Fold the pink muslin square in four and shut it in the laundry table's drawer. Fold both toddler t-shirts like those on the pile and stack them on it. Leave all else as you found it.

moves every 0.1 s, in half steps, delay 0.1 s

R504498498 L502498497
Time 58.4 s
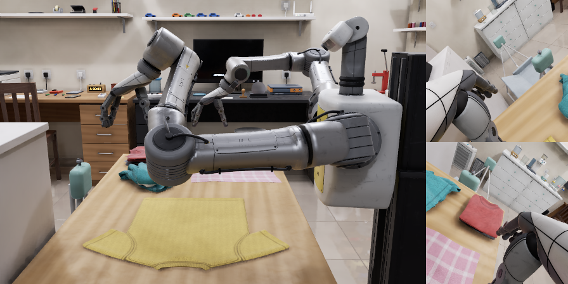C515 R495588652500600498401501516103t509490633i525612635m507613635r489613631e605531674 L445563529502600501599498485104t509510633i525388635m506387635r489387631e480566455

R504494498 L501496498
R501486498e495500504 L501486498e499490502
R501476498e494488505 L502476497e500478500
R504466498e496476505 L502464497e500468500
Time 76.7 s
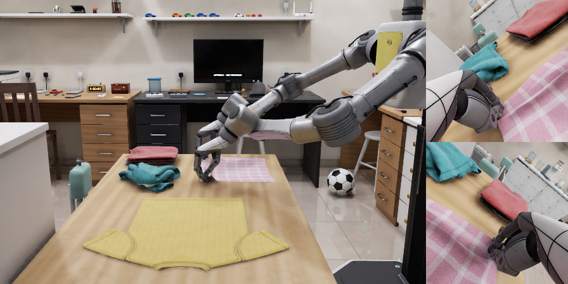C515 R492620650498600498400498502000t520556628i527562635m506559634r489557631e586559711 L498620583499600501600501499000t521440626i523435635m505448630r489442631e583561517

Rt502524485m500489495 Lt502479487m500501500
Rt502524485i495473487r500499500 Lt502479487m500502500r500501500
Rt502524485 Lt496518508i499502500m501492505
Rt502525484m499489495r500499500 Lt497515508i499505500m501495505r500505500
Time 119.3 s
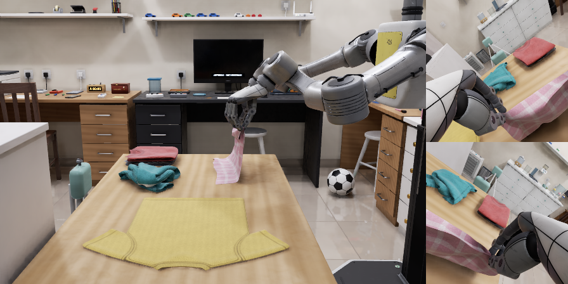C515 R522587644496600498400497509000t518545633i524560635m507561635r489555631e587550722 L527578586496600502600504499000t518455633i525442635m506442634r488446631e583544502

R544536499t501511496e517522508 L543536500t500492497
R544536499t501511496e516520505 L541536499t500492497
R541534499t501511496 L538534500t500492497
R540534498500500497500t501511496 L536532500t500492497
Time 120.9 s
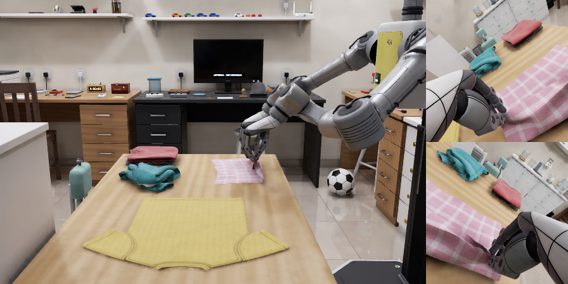C515 R535611644498600498400498509000t518545633i524560635m507561635r489555631e597564724 L537604585497600501600503499000t518455633i525442635m506442634r488446631e592559501

R482512501t501511496 L467524500t500492497e495504509
R483510502t501511496 L470524499t500492497e497506510
R484510501t501511496 L472522501t500492497e497506508
R484510501t501511496 L472518501t500492497
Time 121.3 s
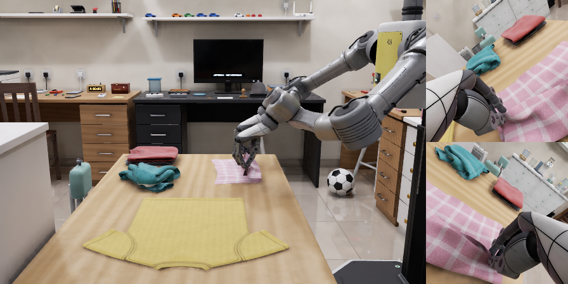C515 R531614644498600498400498509000t518545633i524560635m507561635r489555631e596564723 L530610585497600501600503499000t518455633i525442635m506442634r488446631e591559503

R484510501t501511496 L473516499t500492497
R486506502t501511496 L477514500t500492497
R490504500t501511496 L483512502t500492497
R494502501t501511496 L490506503t500492497
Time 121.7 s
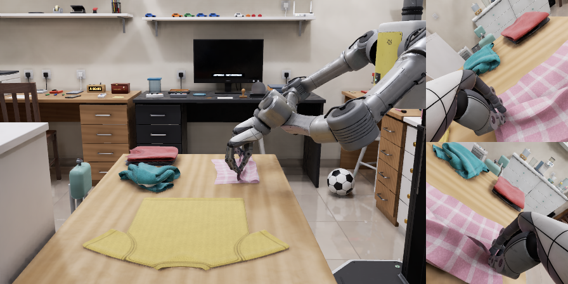C515 R527616644498600498400498509000t518545633i524560635m507561635r489555631e596565721 L524614585497600501600503499000t518454633i525442635m506442634r488446631e590560505

Rt501511496 L497500500t500492497
Rt501511496 L501498498500500503500t500492497
Rt501511496 Lt500492497
Rt501511496 Lt500492497
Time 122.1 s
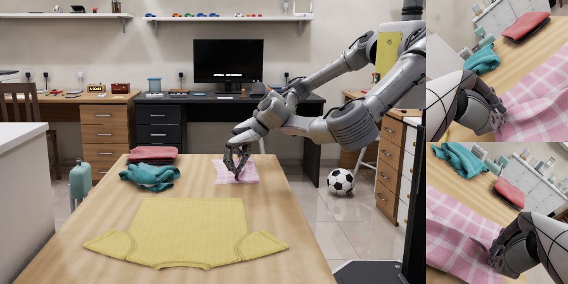C515 R526616644498600498400498509000t518545633i524560635m507561635r489555631e596565721 L523614585496600501600504499000t518454633i525442635m506442634r488446631e590561506

R501498498500500503500t501511496 Lt500492497
R504490498501498508500t501511496 L503492500501500506500t500492497
R507482498501496516500t501511496 L506484499500498513500t500492497
R508476499501494521500t501511496 L510478500500496520500t500492497
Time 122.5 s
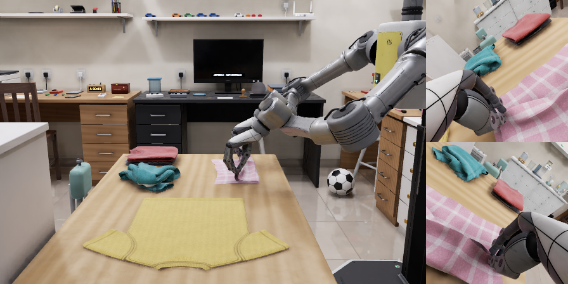C515 R526615643494600498401494508000t518545633i524560635m507561635r489555631e596565721 L523613585493600502600507499000t518455633i525442635m506442634r488446631e590561505

R508474499500494526500t501510496 L510476500500496526500t500492497
R506476499502494527500t501510496 L508478499499496527500t500492497e515514494
R504480498502494527500t501510496 L508484496499498527500t500492497e514514495
R502488497501494528500t501510496e514508508 L507492498500498526500t500492497e518518496
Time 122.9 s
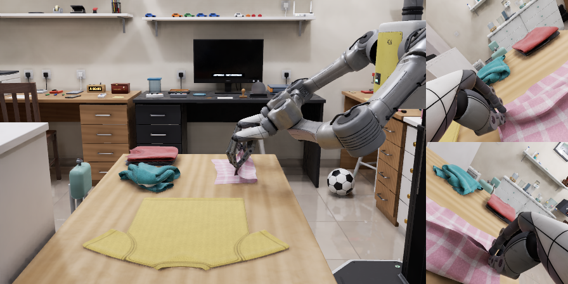C515 R527609643475597499403475503000t518545633i524560635m507561635r489555631e599567724 L523609585475597501597525502000t518455633i525442635m506442634r488446631e594564504

R500494497499496527500t501510496 L502496497500498526500t500492497
R492496497499496527500t501510496 L496496495499498527500t500492497
R489498494499496527500t501510496 L493500492499498527500t500492497
R486498495499496527500t501510497 L488500493499498527500t500492497
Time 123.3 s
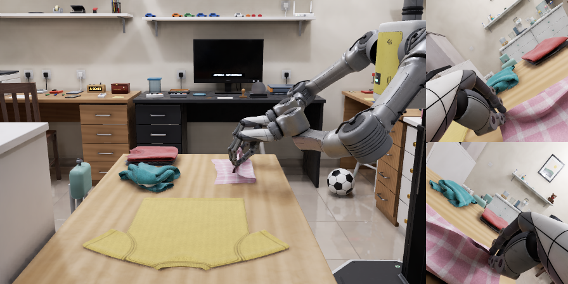C515 R525607642457590498410457500000t518545633i524560635m507561635r489555631e602569725 L522608584457591500590543503000t518455633i525442635m506442634r488446631e598568503

R485498493499496527500t501510497 L485502493499500527500t500492497
R484500495500498526500t501511497 L485500496500500526500t500492497e506512505
R484500495500498523500t501510496 L488500496500500523500t500492497
R486498495498498519500t501510496e499504494 L490500497500500520500t500492497
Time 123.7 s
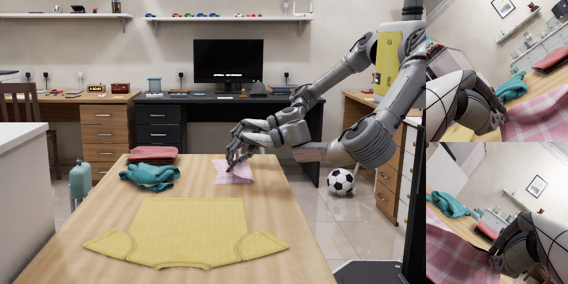C515 R521606641441581497419441499000t518545633i524560635m507561635r489555631e605573724 L518608583441581499581559504000t518455633i525442635m506442634r488446631e600572503

R490498497499498514500t501510496 L492502497499500514500t500492497
R496498499500498510500t501510496 L497498498498500509500t500492497
Rt501510496 Lt500492497
Rt501510496 L501498498t500492497
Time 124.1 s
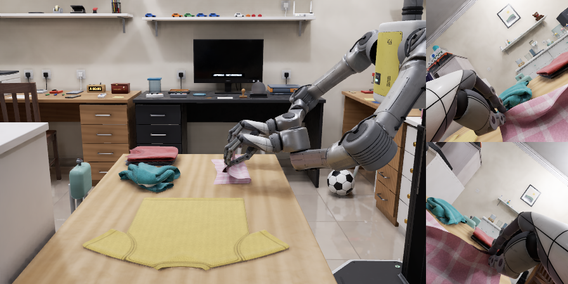C515 R519606640434575495425434498000t518545633i524560635m507561635r489555631e605574723 L517608582434575499575566503000t518455633i525442635m506442634r488446631e601573504

Rt501510496 Lt500492497
Rt501510497 Lt500492497
Rt501510497 Lt500492497
Rt501510496 Lt500492497
Rt501510496 Lt500492497
Rt501510496 Lt500492497
Rt501510496 Lt500492497
R507496501t501510496 L510490500502500501500t500492497
R516492502t501510496 L522482502t500492497
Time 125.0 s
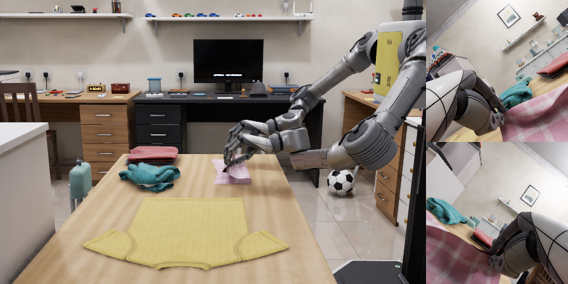C515 R519606640434575495425434498000t518545633i524560635m507561635r489555631e605574723 L517608582434575499575566503000t518455633i525442635m506442634r488446631e601573504

R523486503500502503500t501510496 L530474503500500503500t500492497
R528484504t501510496 L535472504t500492497
R529484505500502503500t501510496 L536470503500502503500t500492497e504494488
R529486505500502503500t501510496 L539472502500502503500t500492497e504494488
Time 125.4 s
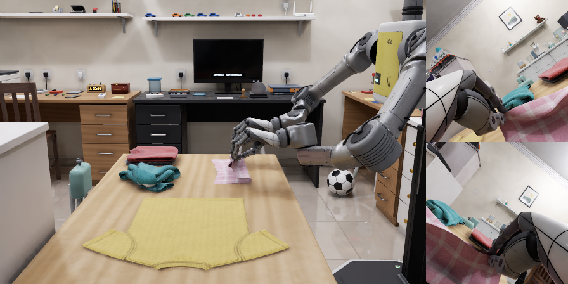C515 R524603641433574496426433498000t518545633i524560635m507561635r489555631e607575724 L523603583433574499574567503000t518455633i525442635m506442634r488446631e603574502

R528490504500502503500t501510497 L539476502t500492497e507498491
R528492504t501510497 L539480502499500502500t500492497e509504495
R529496505499500504500t501510496 L540484504499500504500t500492497e511506493
R532500505499500504500t501510496 L544488502499500504500t500492497
